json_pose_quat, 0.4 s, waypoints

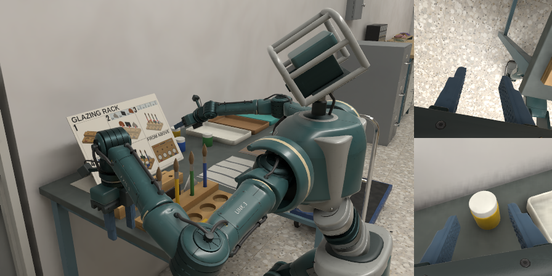R 773 -300 84, 86 -8 -51, -10 -100 0, 64. L 290 481 136, 0 0 -100, 1 -100 0, 44. Base. Camera -287 925 614, 56 -75 -35, -80 -60 -1
{"right": {"position": [0.773, -0.300, 0.084], "rotation": [0.024, 0.867, -0.041, 0.497], "gripper": 0.064}, "left": {"position": [0.290, 0.481, 0.136], "rotation": [0.000, 1.000, 0.003, 0.000], "gripper": 0.044}, "base": [0.000, 0.000, 0.000]}

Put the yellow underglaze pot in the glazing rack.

{"right": {"position": [0.786, -0.302, 0.072], "rotation": [0.026, 0.866, -0.042, 0.497]}, "left": {"position": [0.290, 0.481, 0.135], "rotation": [0.001, 1.000, 0.003, -0.001]}}
